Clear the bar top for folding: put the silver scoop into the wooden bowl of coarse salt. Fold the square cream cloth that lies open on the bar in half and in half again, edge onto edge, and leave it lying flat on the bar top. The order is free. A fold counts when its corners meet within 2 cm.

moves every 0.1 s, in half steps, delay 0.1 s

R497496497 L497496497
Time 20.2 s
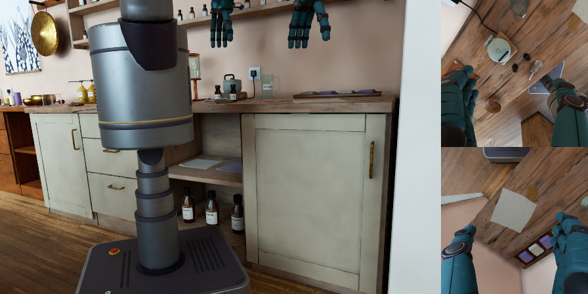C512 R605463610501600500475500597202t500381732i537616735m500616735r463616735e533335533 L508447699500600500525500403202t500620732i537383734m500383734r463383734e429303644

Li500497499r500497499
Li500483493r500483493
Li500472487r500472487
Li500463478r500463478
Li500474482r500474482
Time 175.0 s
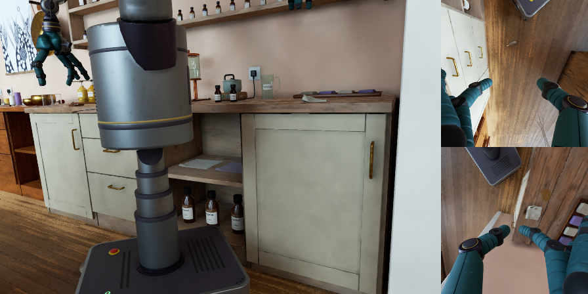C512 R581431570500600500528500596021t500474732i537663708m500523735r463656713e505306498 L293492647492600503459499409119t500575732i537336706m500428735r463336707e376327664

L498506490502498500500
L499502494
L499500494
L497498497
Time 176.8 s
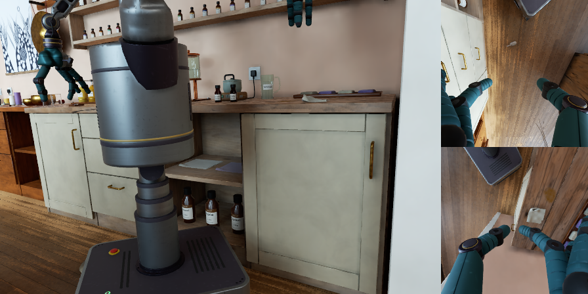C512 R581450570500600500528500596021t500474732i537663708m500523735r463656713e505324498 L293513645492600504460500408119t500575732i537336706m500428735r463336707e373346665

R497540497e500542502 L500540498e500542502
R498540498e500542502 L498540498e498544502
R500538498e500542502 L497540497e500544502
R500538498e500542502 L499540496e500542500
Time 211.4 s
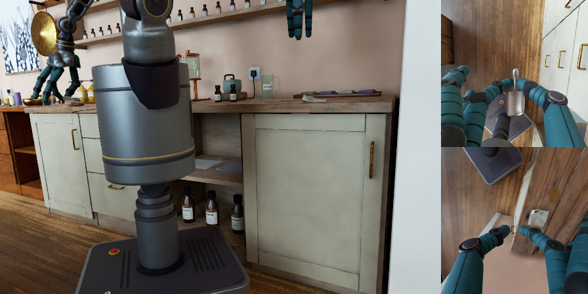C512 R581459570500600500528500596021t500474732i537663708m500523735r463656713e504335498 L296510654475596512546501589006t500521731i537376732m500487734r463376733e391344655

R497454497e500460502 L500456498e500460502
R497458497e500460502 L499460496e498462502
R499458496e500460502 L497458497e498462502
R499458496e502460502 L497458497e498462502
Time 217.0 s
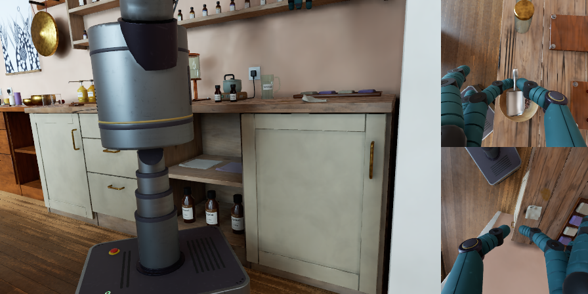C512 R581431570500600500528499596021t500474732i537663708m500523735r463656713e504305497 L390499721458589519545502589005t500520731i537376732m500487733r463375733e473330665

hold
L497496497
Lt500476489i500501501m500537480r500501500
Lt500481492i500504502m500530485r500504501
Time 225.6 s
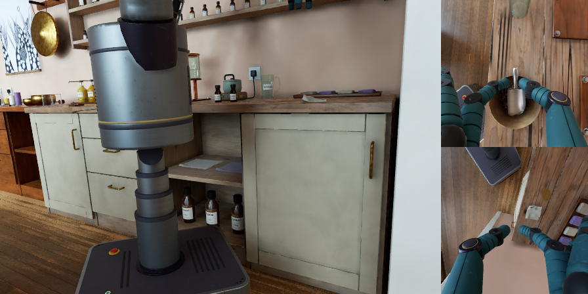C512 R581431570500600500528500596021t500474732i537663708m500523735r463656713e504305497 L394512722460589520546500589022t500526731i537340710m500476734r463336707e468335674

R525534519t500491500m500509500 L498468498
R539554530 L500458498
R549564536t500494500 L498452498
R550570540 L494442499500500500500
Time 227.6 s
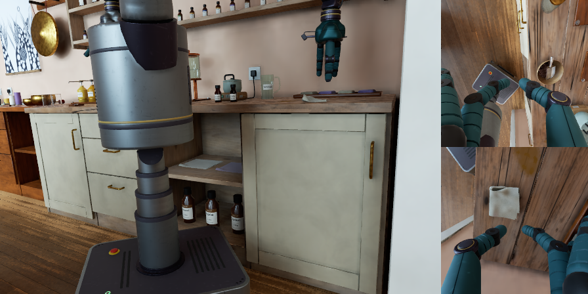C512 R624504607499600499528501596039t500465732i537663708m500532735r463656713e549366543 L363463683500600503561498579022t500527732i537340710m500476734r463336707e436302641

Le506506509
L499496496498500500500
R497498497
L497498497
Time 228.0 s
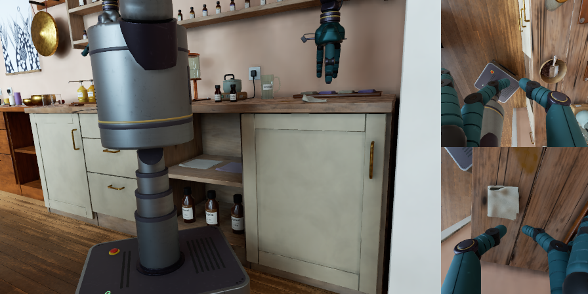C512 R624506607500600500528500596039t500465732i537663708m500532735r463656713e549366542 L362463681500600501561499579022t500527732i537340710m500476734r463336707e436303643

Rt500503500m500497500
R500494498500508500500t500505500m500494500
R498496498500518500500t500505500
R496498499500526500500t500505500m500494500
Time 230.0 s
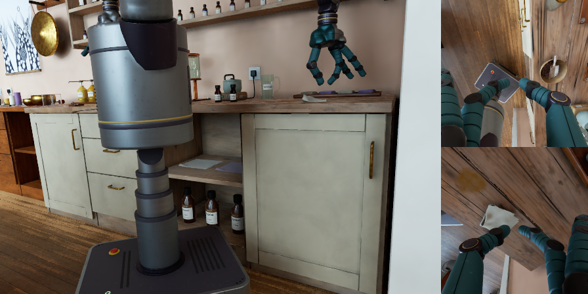C512 R622507607500600500598500517020t500474732i537656714m500523735r463664707e543363552 L361463681500600501561500579022t500527732i537340710m500476734r463336707e436303643

R496498499500534500500
R495498497500534498500i500506494
R496498499500532500500i500506494
R496498499500532500500i500506494
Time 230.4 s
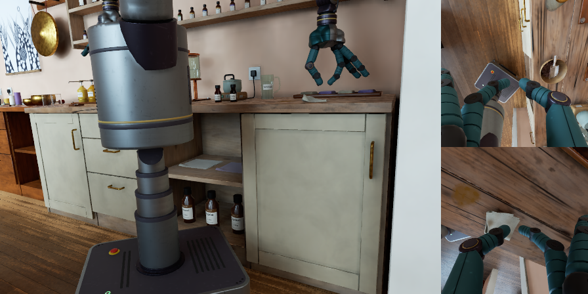C512 R621507608500600500600500494020t500474732i537659711m500523735r463664707e541362554 L361463681500600501561500579022t500527732i537340710m500476734r463336707e436303643

R496500499500532500500i500504496
R496500499500532498500
R496498499500534498500i500504496
R496500499500534500500i500504496
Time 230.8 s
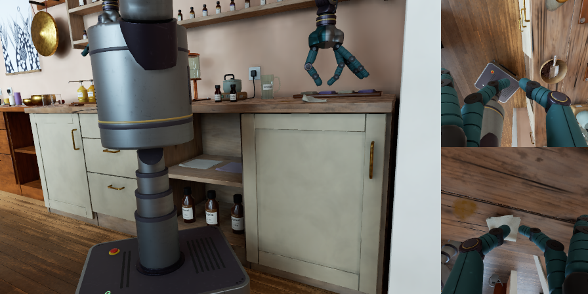C512 R620508608500600500594500465020t500474732i537657713m500523735r463664707e539362558 L361463681500600501561500579022t500527732i537340710m500476734r463336707e436303643

R495502497500532500500i500504496
R495504497500532500500i500504496 L499496496
R496502499500532500500i500504496
R496504499500530500500i500504496
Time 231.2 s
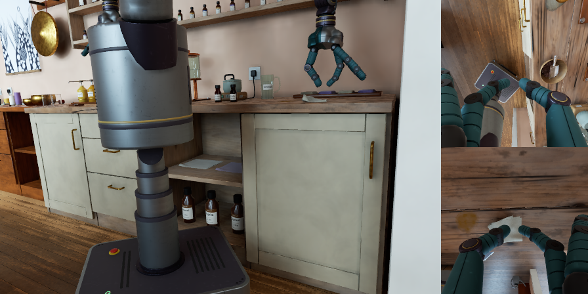C512 R620509608500600500583500445020t500474732i537654715m500523735r463664707e538363560 L361463681500600501561500579022t500527732i537340710m500476734r463336707e436303643

R496508499500526498500i500506495
R497518497502516498500
R497524497502506500500
R497516497500502500500i500506494
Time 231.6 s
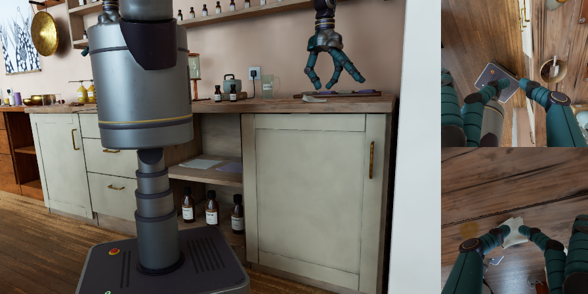C512 R619514608500600500573500431020t500474732i537656714m500523735r463664707e538365562 L361463681500600500561500579022t500527732i537340710m500476734r463336707e436303643

R500504498i500506494
hold
R497496497i500507494
R498498498
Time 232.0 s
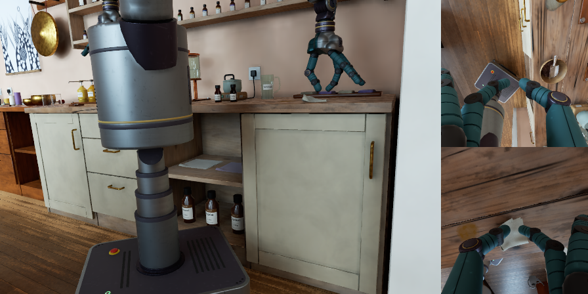C512 R619515608500600500573500431020t500474732i537655715m500523735r463664707e538366563 L361463681500600500561500579022t500527732i537340710m500476734r463336707e436303643

R500506498500508500500
R500516498500516500500i500506494
R500524498500518500500i500506494
R500526498500518498500
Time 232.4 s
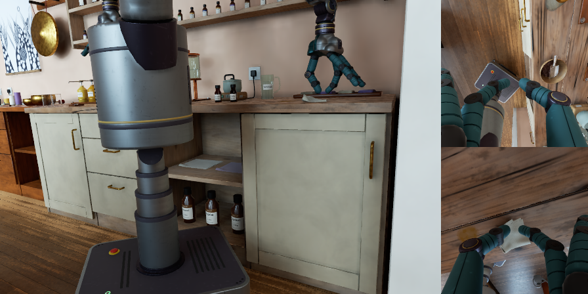C512 R619517608500600500567500426020t500474732i537657713m500523735r463664707e538368563 L361463681500600501561500579022t500527732i537340710m500476734r463336707e436303643

R499526496500512498500i500504497
R498524498
Ri500506494
R497502497502500500500i500505496
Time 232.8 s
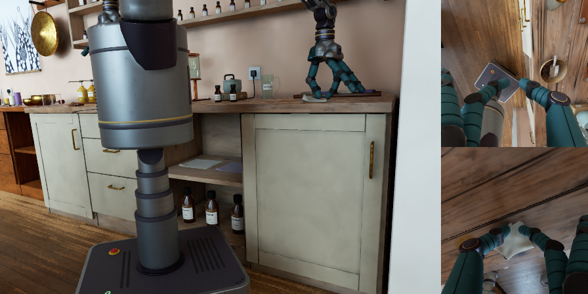C512 R619524608500600499561499421020t500474732i537660710m500523735r463664707e539373566 L361463681500600500561500579022t500527732i537340710m500476734r463336707e436303643

hold
hold
hold
hold
R500496500
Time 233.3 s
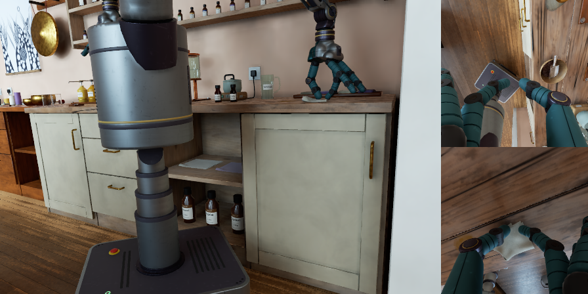C512 R619524608500600500561500421020t500474732i537664706m500523735r463664707e539372565 L361463681500600500561500579022t500527732i537340710m500476734r463336707e436303643

hold
hold
R498498498
hold
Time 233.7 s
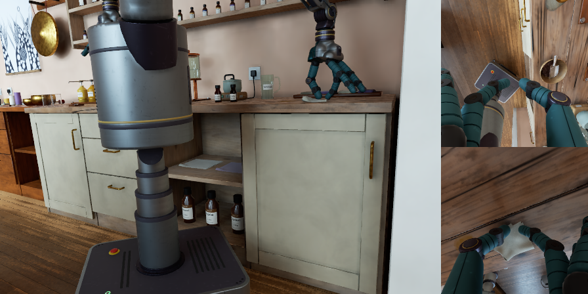C512 R620524609500600500561500421020t500474732i537664706m500523735r463664707e539372565 L361463681500600500561500579022t500527732i537340710m500476734r463336707e436303643

hold
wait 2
R500500498
R500502498
R499504496
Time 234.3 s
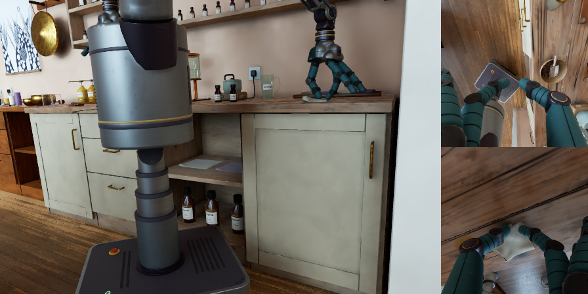C512 R620524609500600500561500421020t500474732i537664706m500523734r463664707e539373565 L361463681500600500561500579022t500527732i537340710m500476734r463336707e436303643

R497504497m500501500
hold
hold
hold
Rm500501501
R499502496
hold
Rm500502501
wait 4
Rt500505500m500496500
hold
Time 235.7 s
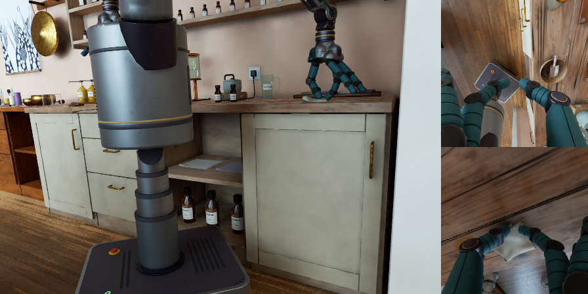C512 R620524609500600500561500421020t500474732i537664706m500522734r463664707e539373565 L361463681500600500561500579022t500527732i537340710m500476734r463336707e436303643

Rt500505500m500495500
R497502497t500505500m500496500
Rt500504500m500496500
Rt500504500m500496500
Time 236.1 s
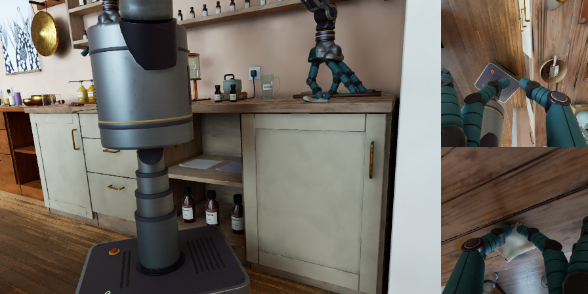C512 R620524609500600500561500421008t500480732i537664706m500517734r463664707e539373565 L361463681500600500561500579022t500527732i537340710m500476734r463336707e436303643

Rt500504500m500496500
R497504497t500504500m500496500
Rt500504500m500496500
R497502497t500504500m500496500
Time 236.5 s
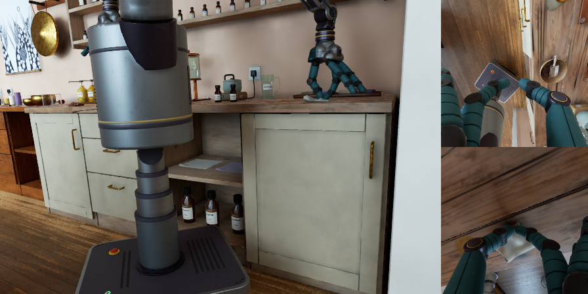C512 R620524609500600500561500421000t500485731i537664706m500513734r463664707e539373565 L361463681500600500561500579022t500527732i537340710m500476734r463336707e436303643

Rt500504500m500496500
Rt500504500m500496500
Rt500499500m500499500
Rt500510496i500495504m500484493r500496504
Rt500520490i500490508m500469484r500490508
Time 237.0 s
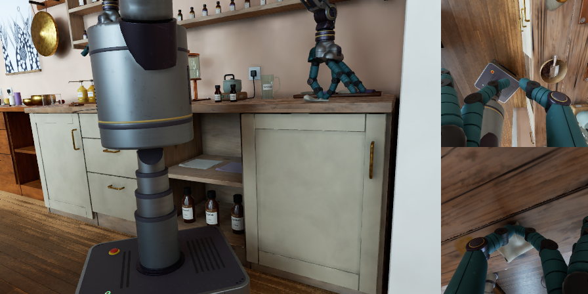C512 R620524609500600500561500421000t500487732i537664707m500511735r463664707e539373565 L361463681500600500561500579022t500527732i537340710m500476734r463336707e436303643

Rt500528486i500490508m500459476r500490508
Ri500490508r500490508
Ri500490507r500490507
Ri500489507r500490507
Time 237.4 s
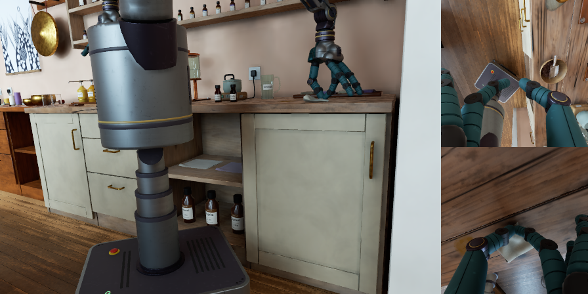C512 R620524609500600500561500421000t500489731i537652717m500509734r463652716e539373565 L361463681500600500561500579022t500527732i537340710m500476734r463336707e436303643

Ri500489507r500489507
Ri500489507r500489507
R497498495i500489506r500489506
R497494495i500489506r500489506
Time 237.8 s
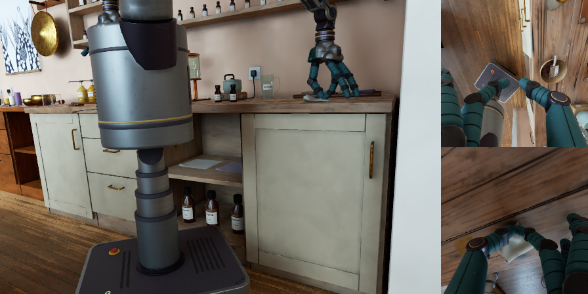C512 R620524609500600500561500421000t500489731i537638725m500509734r463638726e539373565 L361463681500600500561500579022t500527732i537340710m500476734r463336707e436303643

R499488496i500489505r500491504
R500482498i500492504r500492504
R498484498r500494503
Ri500498501
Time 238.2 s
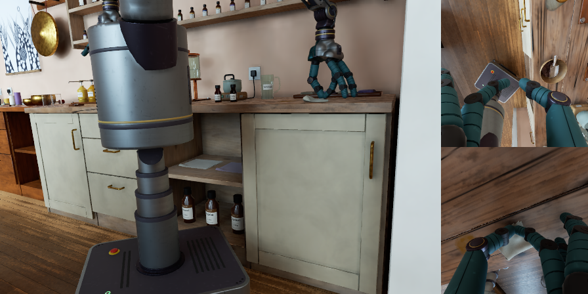C512 R620522609500600500561500421000t500489731i537626731m500509734r463627731e539372565 L361463681500600500561500579022t500527732i537340710m500476734r463336707e436303643

hold
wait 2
R499496496
R499494496
R500490498
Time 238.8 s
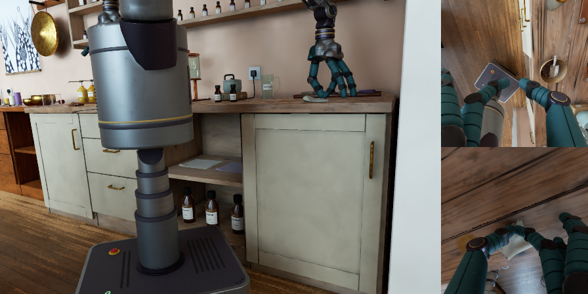C512 R620522609500600500561500421000t500489731i537625732m500509734r463624733e538371565 L361463681500600500561500579022t500527732i537340710m500476734r463336707e436303643

R498486498
R498484498
R497482497
R497482497
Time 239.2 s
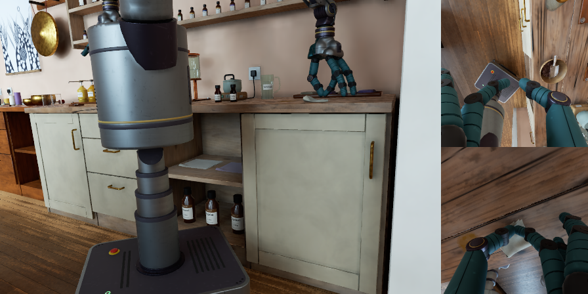C512 R619519609500600500561500421000t500489731i537625732m500509734r463624733e538369565 L361463681500600500561500579022t500527732i537340710m500476734r463336707e436303643

R498484498t500522488i500503499m500464479r500504498
R497486497t500507494i500518490m500484490r500519490
R495484497t500490499i500522488m500508499r500531481
R493482497t500484501i500528482m500517501r500528482
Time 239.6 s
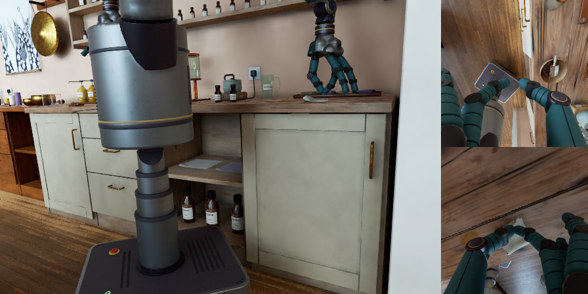C512 R619517608500600500561500421000t500487730i537635727m500509733r463636727e537368564 L361463681500600500561500579022t500527732i537340710m500476734r463336707e436303643

R491482498t500485502i500524482r500520485
R491484496m500510502r500512490
R493484497t500497501i500508493
R493486497i500503498m500500501
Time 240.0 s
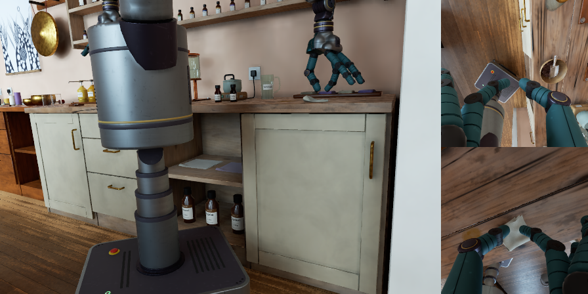C512 R618514608501600500561500421024t500472732i537662708m500525735r463662708e536365564 L361463681500600500561500579022t500527732i537340710m500476734r463336707e436303643

R493488495m500499500r500501499
R495490495t500501500
R495490497
hold
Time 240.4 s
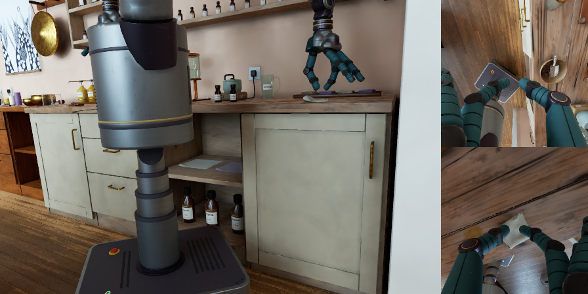C512 R617512608500600500561500421024t500473732i537664706m500525735r463664706e535363564 L361463681500600500561500579022t500527732i537340710m500476734r463336707e436303643

R497494497t500501500m500499500
hold
Rt500501500
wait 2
R498496500500492500500m500499500
R496498501500482500500t500507498i500497503m500489496r500497503
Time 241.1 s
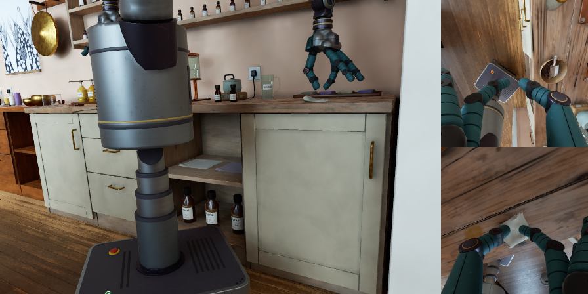C512 R617512608500600500562500421022t500474732i537664706m500524735r463664706e535362564 L361463681500600500561500579022t500527732i537340710m500476734r463336707e436303643

R497500503502474500500t500502500i500500501m500497500r500500501
R497502503502468500500t500504499i500499501m500494498r500499501
R497500503500466500500t500513495i500496503m500481492r500495504
R497500505500466500500t500501500i500501499m500498500r500501499
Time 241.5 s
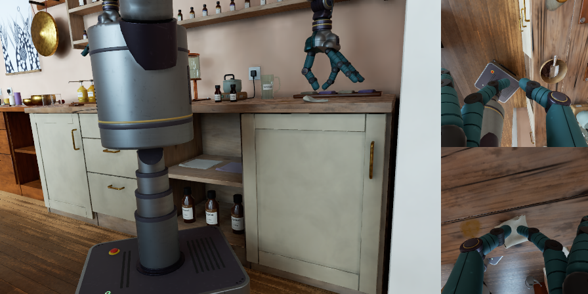C512 R616513609500600500577500437010t500478731i537661709m500517733r463661709e536363562 L361463681500600500561500579022t500527732i537340710m500476734r463336707e436303643

R497500505500466500500t500508498i500500499m500490497r500501499
R497502503500466500500t500495503i500506494m500511505r500506494
R494502501502466500500i500506494r500506494
R494502501502466502500i500507494r500506494
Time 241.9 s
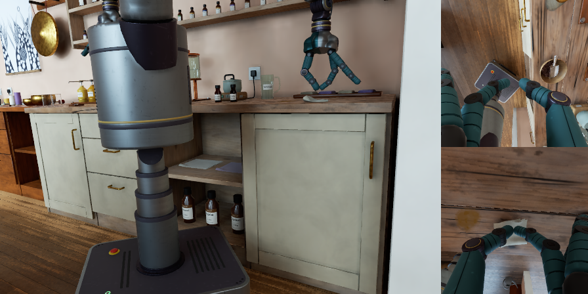C512 R616514611500600500591499460003t500482731i537656714m500513732r463657713e538364561 L361463681500600500561500579022t500527732i537340710m500476734r463336707e436303643

R497500503500466500500r500504497
R497500505500466500500t500499500i500506494
R497502505500468500500i500506494r500506494
R497502503500472500500i500506494r500505496
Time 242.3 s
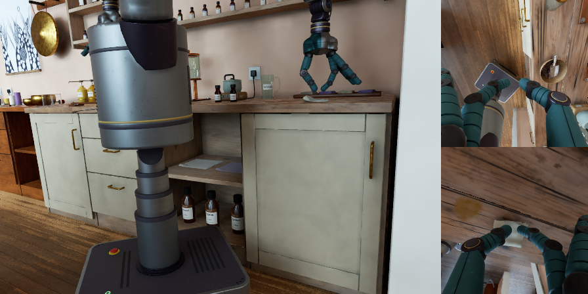C512 R615515612500600500599500489012t500478732i537658712m500519735r463661710e540365559 L361463681500600500561500579022t500527732i537340710m500476734r463336707e436303643

R496500501502478500500i500506494
R498498498502486500500i500506494
R498496498500494500500
Ri500507494
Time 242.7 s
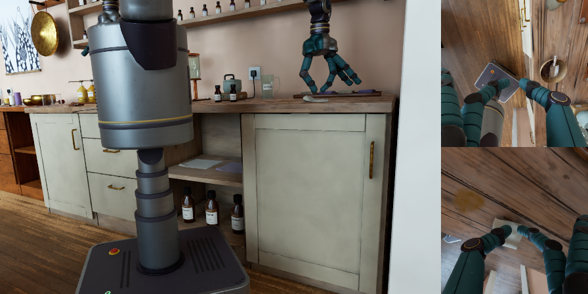C512 R615515613500600500600500501013t500478732i537657713m500519735r463664706e541365558 L361463681500600500561500579022t500527732i537340710m500476734r463336707e436303643

Ri500507494
hold
R499498496
R497514495502500502500
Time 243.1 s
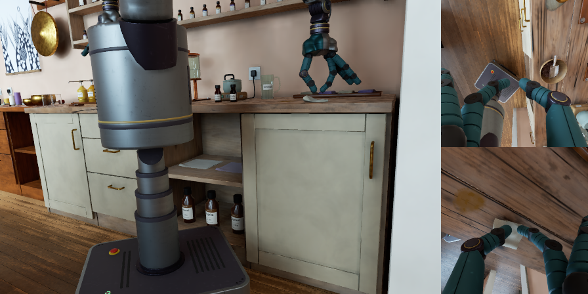C512 R615516613500600500600500501013t500478732i537664707m500519735r463664706e540365558 L361463681500600500561500579022t500527732i537340710m500476734r463336707e436303643

R496532491503498503500
R496538491
R499530494500500500500
R498514498
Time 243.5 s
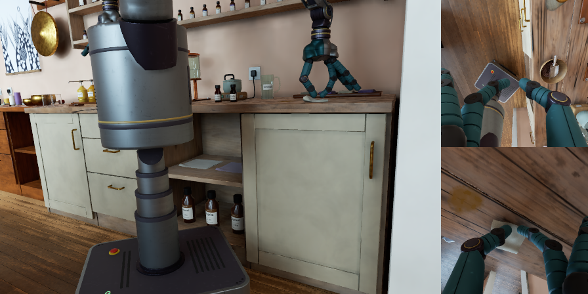C512 R614523612498600501600502502013t500478732i537664707m500519735r463664707e543369557 L362463681500600500561500579022t500527732i537340710m500476734r463336707e436303643

R498500498
hold
hold
hold
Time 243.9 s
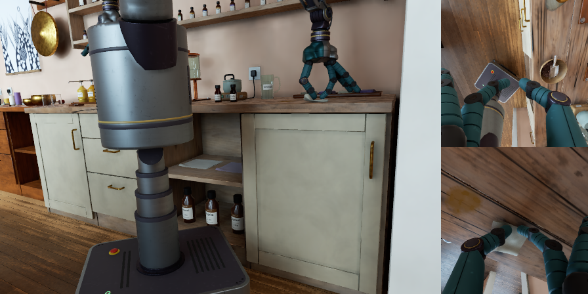C512 R615524612499600500600501501012t500478732i537664707m500519735r463664707e543370558 L361463681500600500561500579022t500527732i537340710m500476734r463336707e436303643

hold
R498500498
Rt500499501
hold
R499500496
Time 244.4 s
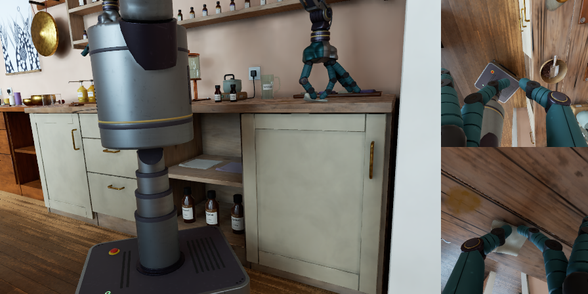C512 R614524612499600500600501501012t500478732i537664707m500519735r463664707e543371558 L361463681500600500561500579022t500527732i537340710m500476734r463336707e436303643

hold
hold
R497502497
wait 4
Rt500498500
R499502496500500500500
hold
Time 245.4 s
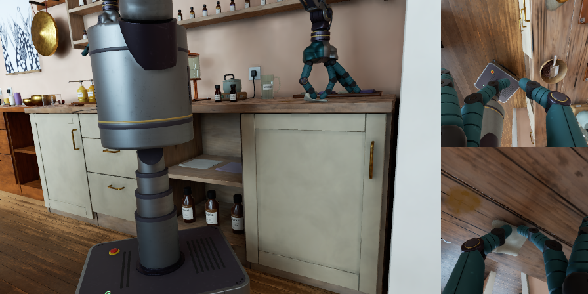C512 R614524612498600501600502501012t500479732i537664707m500519735r463664707e543371558 L361463681500600500561500579022t500527732i537340710m500476734r463336707e436303643

Rt500498501
R497502497500500500500
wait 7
R497502497500500502500
hold
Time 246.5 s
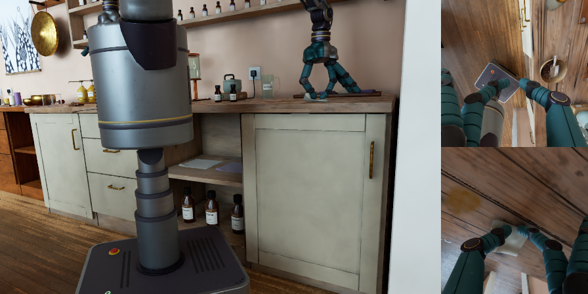C512 R615524612498600500600502501013t500478732i537664707m500519735r463664707e543371558 L361463681500600500561500579022t500527732i537340710m500476734r463336707e436303643

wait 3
Rt500498501
hold
Rt500499502
hold
Rt500496501m500504500
R495504497t500495501
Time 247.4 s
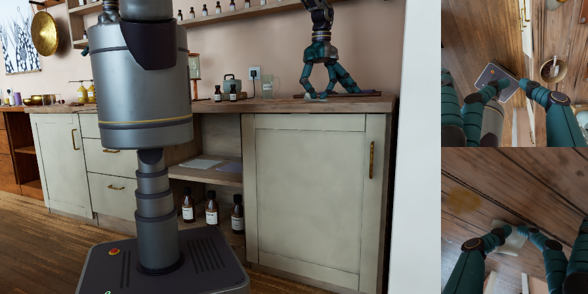C512 R614524612497600500600503501012t500479732i537664707m500519735r463664707e544372558 L361463681500600500561500579022t500527732i537340710m500476734r463336707e436303643

R493504497t500492501m500504500
R491502498t500491501m500503500
R491502496t500489501m500505500
R491502496t500490501m500505501
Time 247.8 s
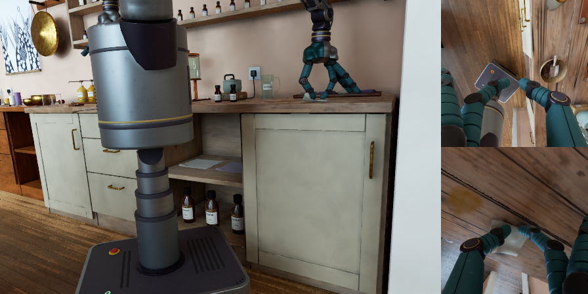C512 R614524612497600500600503501019t500475732i537664707m500523734r463664707e543372558 L361463681500600500561500579022t500527732i537340710m500476734r463336707e436303643

R491502496t500490501m500505501
R491502498t500492501m500503500
R491502498t500491501m500504500
R491502498
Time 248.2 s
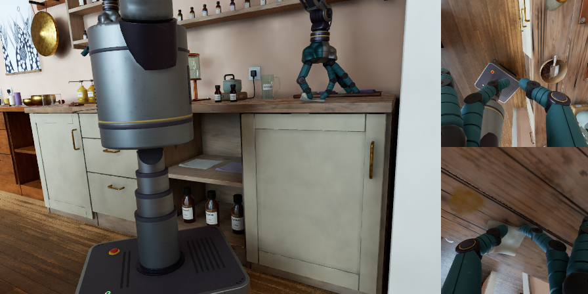C512 R613524612497600500600503501034t500466732i537664707m500528735r463664707e543370558 L361463681500600500561500579022t500527732i537340710m500476734r463336707e436303643

Rt500494500m500502500
Rt500497500
Rt500499500
hold
Rt500501500
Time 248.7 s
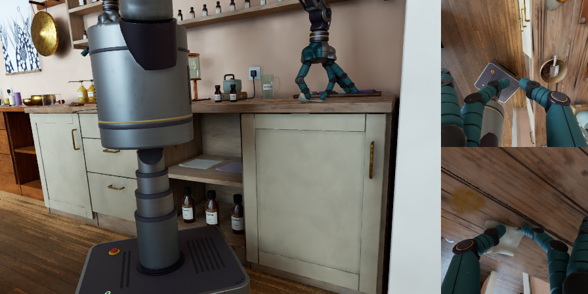C512 R612524612497600500600503501040t500462732i537664707m500531734r463664707e543370558 L361463681500600500561500579022t500527732i537340710m500476734r463336707e436303643

Rt500502500
Rt500503500
hold
R497492497t500503500
R497474497t500503500
R500460498
R498452498
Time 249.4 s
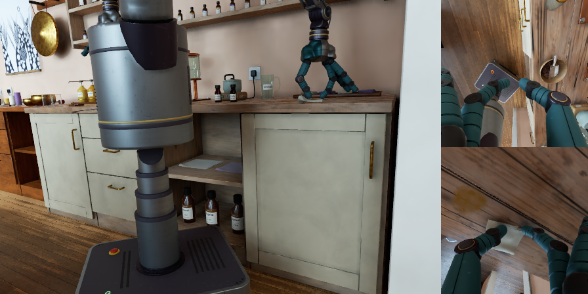C512 R612521612497600501600503501037t500466732i537664707m500531735r463664707e542368557 L362463681500600500561500579022t500527732i537340710m500476734r463336707e436303643

R497456497
R500460498
R500472498
hold
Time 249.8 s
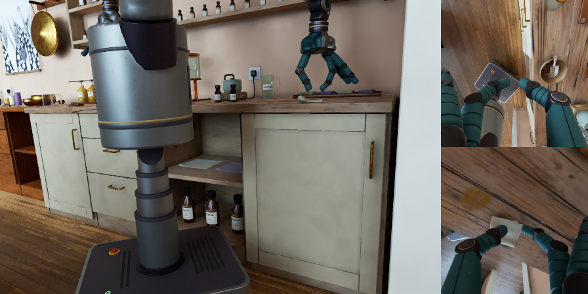C512 R612512612497600501600503501036t500467732i537664707m500531735r463664707e540362556 L361463681500600500561500579022t500527732i537340710m500476734r463336707e436303643

hold
hold
hold
R497500497500504502500t500502500m500497500
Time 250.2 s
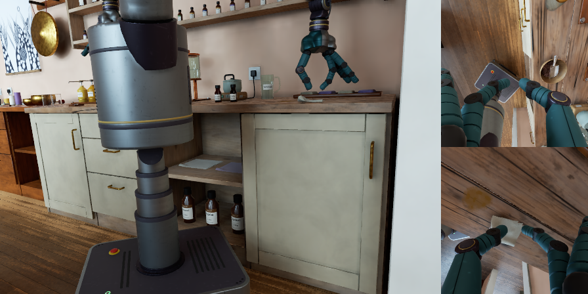C512 R612512612497600500600503501036t500467732i537664707m500531735r463664707e540362556 L362463681500600500561500579022t500527732i537340710m500476734r463336707e436303643

R495504497501508506500t500508500m500492500
R493510497502510510500t500502500m500496499
R493512497503512512500t500511496i500496503m500484494r500494505
R493514497503512512500t500503500i500500499m500496500r500499500
